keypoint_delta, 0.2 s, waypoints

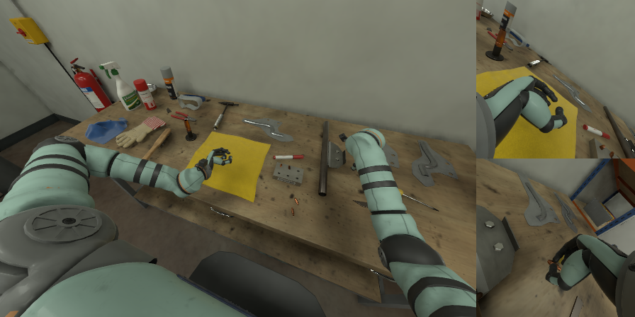R 458 503 374, -1 100 8, 100 1 7, 0, tips 14 30 90, 16 47 91, 5 36 60. L -34 453 415, 93 20 30, 32 -11 -94, 6, tips 14 -26 91, 15 -52 92, 6 -37 62. Base. Head 22 46. Camera 707, -1 75 66, 100 2 0

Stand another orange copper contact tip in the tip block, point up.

R479489490488494529497495531t500501500i500499500m500500500 L500500500498500504501499495t500500500i500500500m500500499 B500500500
